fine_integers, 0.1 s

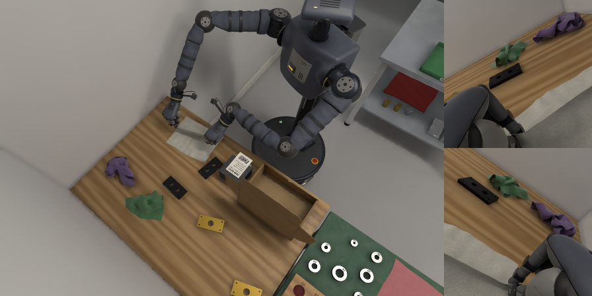R 675 -226 63, 9 20 -97, 90 40 17, 0, tips 13 42 124, 17 52 126, 6 45 63, -10 43 56, -22 41 51. L 584 -57 62, 26 -13 -96, -93 -31 -21, 0, tips 5 -46 123, 18 -44 123, 6 -45 62, -10 -43 56, -22 -42 51. Base. Camera 847 605 1386, -20 -40 -89, -84 54 -5
67547,-22575,6277,-16602,-26041,-3457,0,1321,4220,12422,1710,5153,12571,605,4473,6300,-1010,4334,5566,-2180,4143,5107,58371,-5722,6250,-24569,18178,-4518,0,481,-4565,12302,1811,-4392,12319,611,-4536,6241,-969,-4272,5599,-2178,-4167,5101,0,0,0

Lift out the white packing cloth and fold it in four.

68872,-21979,5649,-16722,-25718,-2828,20,1622,5733,11849,1953,3521,11904,606,4480,6302,-1004,4297,5573,-2132,4121,5132,59640,-5153,5609,-24953,18357,-4334,20,1626,-6037,11855,1989,-3361,11868,615,-4504,6238,-978,-4293,5583,-2120,-4089,5126,-1,-2,-3
